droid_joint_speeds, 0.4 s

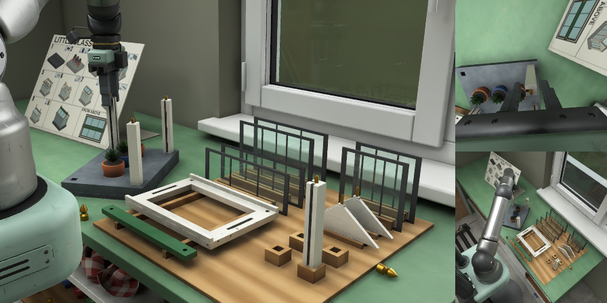R joints -34 61 24 60 -23 63 -67, 518 484 937, 0 0 -100, 83 56 0, 36. Torso joints 588. Camera -117 -582 1209, 66 68 -32, 72 -69 0

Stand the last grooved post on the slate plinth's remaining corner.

[0.18, -0.38, 0.03, 0.41, 0.07, 0.00, 0.02, 0.67, 0.000]
